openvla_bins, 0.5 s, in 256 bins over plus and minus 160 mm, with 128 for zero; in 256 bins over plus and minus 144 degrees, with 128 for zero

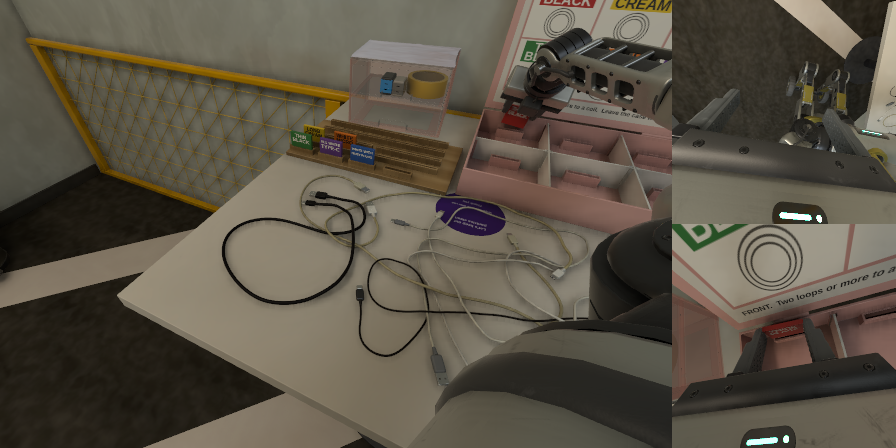R 408 -251 709, 23 7 97, 89 38 -24, 49. L -377 62 -141, 0 74 67, 77 -43 48, 110. Base. Head -40 42. Camera 364, 0 -74 -67

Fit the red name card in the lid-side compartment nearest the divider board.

128 132 132 128 128 128 90 128 128 128 128 128 128 255 128 128 128 128 128
